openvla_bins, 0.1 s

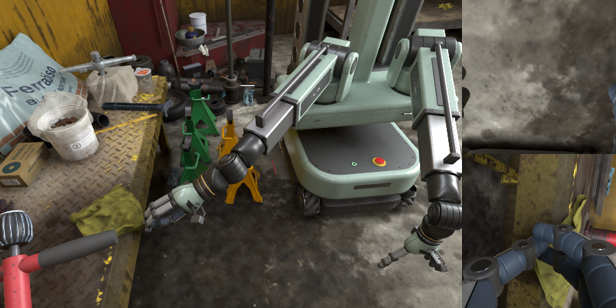R -199 174 680, -82 57 5, -40 -52 -75, 0, tips 0 0 145, 12 3 146, -12 3 146. L 533 328 834, 4 73 68, -100 8 -3, 126, tips 0 75 145, 12 -74 147, -12 -74 147. Camera 1024, -4 -73 -68

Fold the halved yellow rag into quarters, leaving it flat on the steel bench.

128 128 129 133 125 128 0 128 128 128 128 128 128 128 128 128 128 128 128 128 128 128 255 128 128 128 128 128 128 128 128 128
